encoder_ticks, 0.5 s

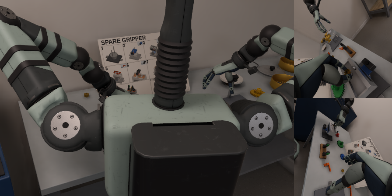R joints 154 67 37 111 52 -36 -102, 431 -281 1018, 0 0 -100, 43 90 0, 81, tips 13 -10 103, 18 89 104, 3 90 105, -11 90 102. L joints 138 37 39 131 16 -5 -70, 387 66 945, 1 -2 -100, -34 94 -2, 7, tips 13 -25 104, 13 -52 105, 6 -38 53, -8 -36 47. Torso joints 693. Base. Camera -471 136 1520, 85 -15 -51, -14 -99 6
3802,2813,2472,3310,2637,1634,889,81,13,-10,103,18,89,104,3,90,105,-11,90,102,3619,2466,2491,3543,2230,1990,1252,7,13,-25,104,13,-52,105,6,-38,53,-8,-36,47,693,0,0,2048

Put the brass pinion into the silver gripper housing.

3803,2814,2472,3311,2638,1634,889,81,13,-10,103,18,89,104,3,90,105,-11,90,102,3596,2457,2484,3527,2221,1983,1225,0,15,-36,101,15,-41,102,5,-38,53,-8,-36,47,693,0,0,2048
